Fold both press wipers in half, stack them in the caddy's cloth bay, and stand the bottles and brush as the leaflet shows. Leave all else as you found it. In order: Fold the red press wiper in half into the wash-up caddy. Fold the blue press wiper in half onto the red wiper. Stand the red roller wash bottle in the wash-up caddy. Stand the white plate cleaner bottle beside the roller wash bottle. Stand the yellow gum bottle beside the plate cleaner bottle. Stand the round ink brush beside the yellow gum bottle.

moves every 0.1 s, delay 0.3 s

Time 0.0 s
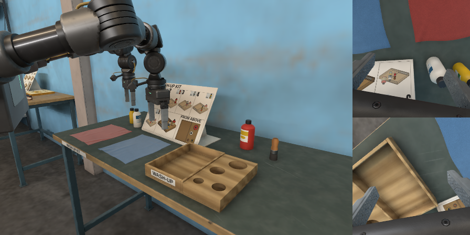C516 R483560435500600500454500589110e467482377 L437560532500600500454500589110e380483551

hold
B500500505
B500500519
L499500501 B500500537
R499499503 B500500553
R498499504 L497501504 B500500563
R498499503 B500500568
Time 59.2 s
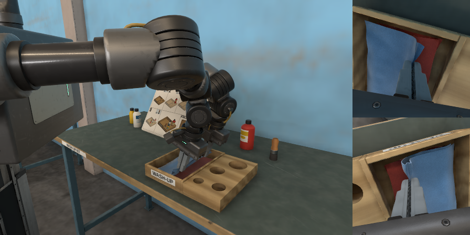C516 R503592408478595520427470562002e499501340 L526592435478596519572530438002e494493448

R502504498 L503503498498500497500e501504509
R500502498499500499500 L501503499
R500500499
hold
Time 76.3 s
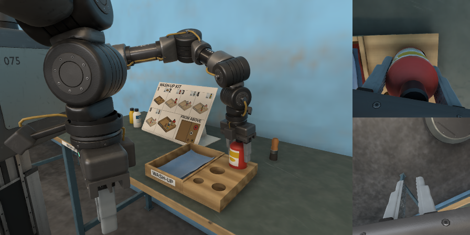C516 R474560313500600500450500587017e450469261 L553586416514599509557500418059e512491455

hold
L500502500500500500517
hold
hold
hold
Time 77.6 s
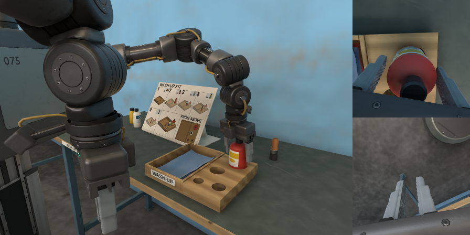C516 R474560313500600500450500587017e450469261 L553583416514599509557500418076e511490455

L495467497499487501500e492471493
L495475499499484501500e494477494
L496485501498482501500e497489497
L496493502498481501500e498494500
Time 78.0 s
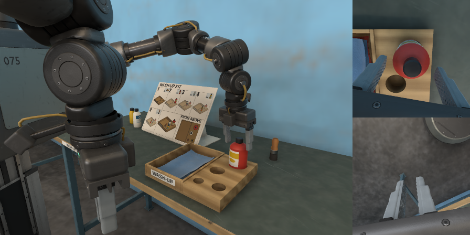C516 R474560313500600500450500587017e450469261 L551572415513599510561500421076e510482455

L496497504498481501500e498494501
L495497505498481501500e498495505
L493497506497481501500e498499509
L491498507497481500500e498501513
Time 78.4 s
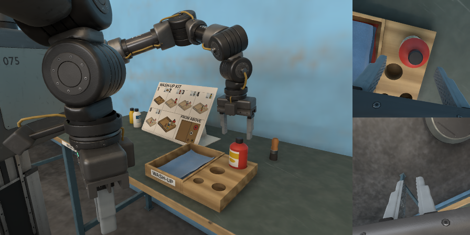C516 R474560313500600500450500587017e450469261 L549564415509599510580499440076e508475454

L490498509498481500500
L489498510498481500500e497497514
L488499510498482501500e496494514
L487498511497481501500e495494517
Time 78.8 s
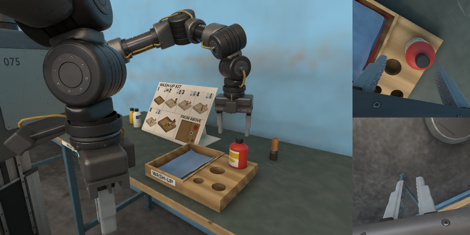C516 R474560313500600500450500587017e450469261 L546563417506599509593497463076e507475458

L487497512497481501500
L486498513497481501500
L486498514498481501500
L485499515498481501500
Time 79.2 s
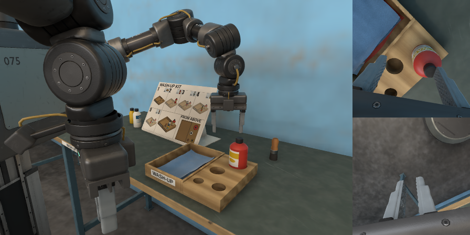C516 R474560313500600500450500587017e450469261 L542562421504600507599497488076e505473465

L485499514498481500500
L484499514498482500500e491497522
L484499514498482500500e489493520
L485499513498484501500e490494519
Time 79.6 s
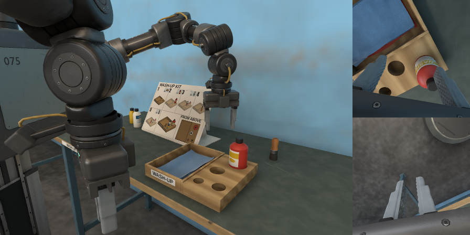C516 R474560313500600500450500587017e450469261 L536562427501600504599498515076e503474474

L487500511498486501500e492499518
L490500508498489501500
L493501506499492501500
hold
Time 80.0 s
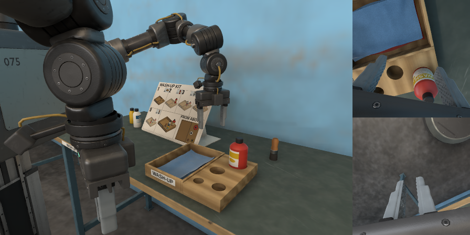C516 R474560313500600500450500587017e450469261 L531562432501600502594498535076e500473480

L499500501500499500500
hold
hold
hold
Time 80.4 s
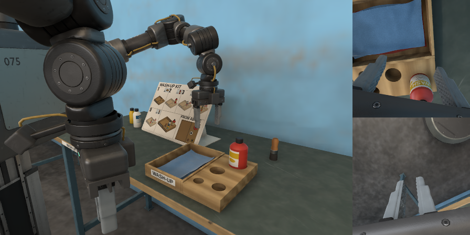C516 R474560313500600500450500587017e450469261 L528562434500600500589500546076e499473484

hold
hold
L500501500
hold
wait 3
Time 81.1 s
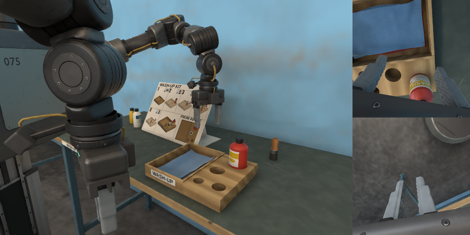C516 R474560313500600500450500587017e450469261 L528562434500600500589500546076e498473484

B500500506
B500500517
B500500530
L500500502 B500500542
L499500503 B500500553
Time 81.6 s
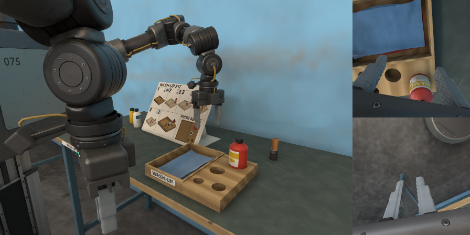C516 R475560313500600500450500586017e451469261 L528562435500600500589500546076e498473485

R500500502500499500500 B500500562
R500500502 B500500569
B500500574
B500500578
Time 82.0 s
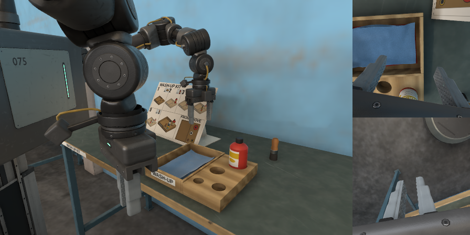C516 R484560326500600500438500579017e470469273 L520562454500600500582500558076e481473502

L499500501 B500500581
B500500581
B500500577
B500500572
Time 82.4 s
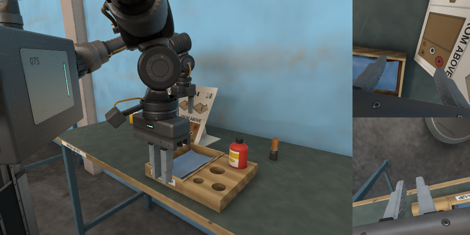C516 R494560346500600500424500565017e488470289 L505562478500600500569500572076e461473516

B500500568
B500500557
L501499499 B500500549
B500500538
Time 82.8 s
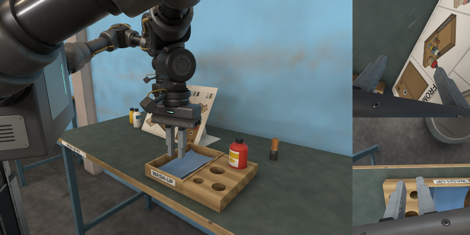C516 R500560372500600500411500546017e508470315 L480562503500600500551500586076e429473530

R501500498 B500500527
L501500498 B500500513
L502500498
R500500498
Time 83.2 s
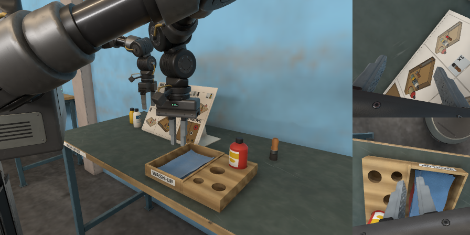C516 R501560390500600500405500531017e518470336 L461562517500600500537500593076e405473535

hold
hold
hold
L497500506
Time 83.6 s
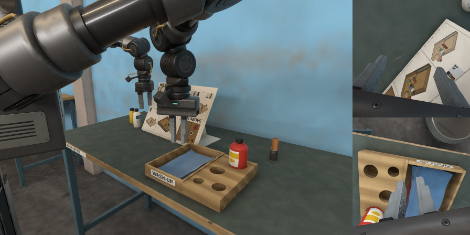C516 R501560391500600500405500530017e518470337 L460562517500600500535500593076e405473535

L494500511500499500500
L489500519500498500500
L484500526500497500500
L479501533500496500500
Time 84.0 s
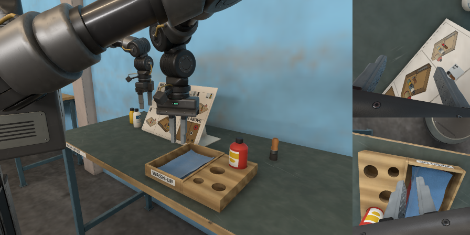C516 R501560391500600500405500530017e518470336 L460562518500600500536500593076e404474535

L477501538500495500500
L475502541500495500500e471505509
L475503543500495500495e473505508
L477505543500496500500e476506507
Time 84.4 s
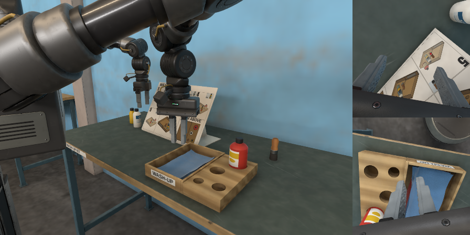C516 R501560391500600500405500530017e518470336 L454562527500600500532500595076e397475539

L479506542501496500500
L483509537501497500497
L487511531
L492511523500499500500
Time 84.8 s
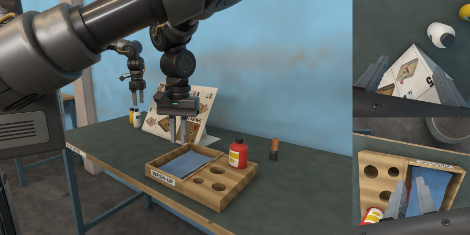C516 R501560391500600500405500530017e518469336 L445563544500600499526501597071e386478542

L496509516
L498505508501499500500
L499502503
hold
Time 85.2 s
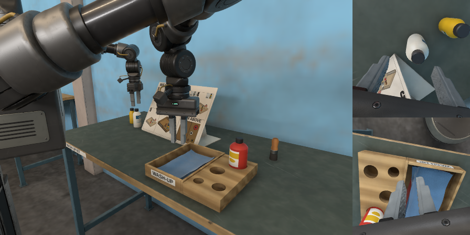C516 R501560391500600500405500530017e518469336 L439568558500600499523501597068e382482544

hold
L500503499
L500507499
L500512500
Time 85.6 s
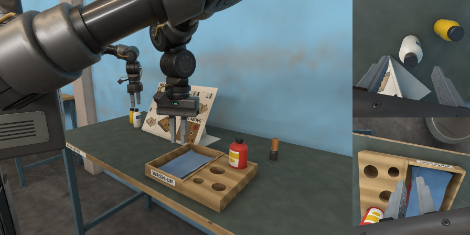C516 R501560391500600500405500530017e518469336 L439569559500600500522500597068e382482544

L500516501
L500520501
L500523500
L500524499
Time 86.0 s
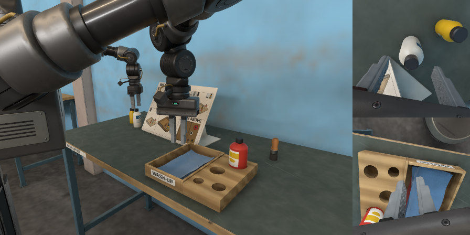C516 R501560391500600500405500530017e518469337 L439572559500600500522500597068e382484544

L500523499e503516502
L501521499
L501518499
L500513499
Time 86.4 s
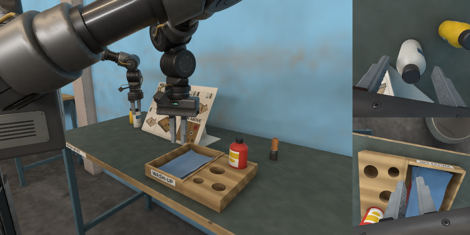C516 R501560391500600500405500530017e518469337 L439581559500600500522500597068e384488545

L500509499
L499505499
L500502500
hold
